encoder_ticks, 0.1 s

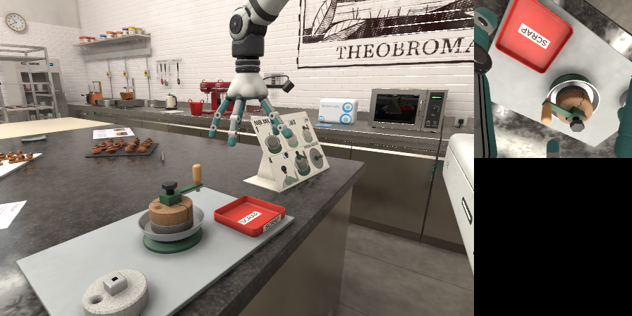R joints 15 24 102 0 53 -77, 570 -141 282, 0 0 -100, 48 88 0, 158, tips 0 -90 147, 113 -37 129, 53 73 147, -53 73 147, -113 -37 129. Torso joints 867. Camera 229 457 411, 51 -82 -27, -85 -53 -1
2224,2319,3214,2046,2656,1176,158,0,-90,147,113,-37,129,53,73,147,-53,73,147,-113,-37,129,867

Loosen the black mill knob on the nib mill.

2209,2333,3194,2051,2666,1286,158,0,-90,147,113,-37,129,53,73,147,-53,73,147,-113,-37,129,867
